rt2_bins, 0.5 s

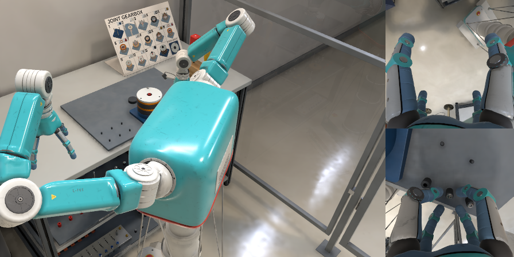R 205 -498 901, 0 0 -100, -70 -71 0, 33, tips 0 -23 123, 22 0 123, 0 23 123, -22 0 123. L 321 270 1204, 0 0 -100, 0 -100 0, 126, tips 0 73 123, 73 0 123, 0 -73 123, -73 0 123. Base. Camera -266 888 1947, 21 -74 -64, -94 -33 6

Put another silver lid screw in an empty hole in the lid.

0 128 128 118 128 128 128 215 128 130 128 127 128 128 128 127 128 129 128 128 128 128 128 128 128 128 0 128 128 128 128 128 128 128 128 128 128 128 128 128 128 128
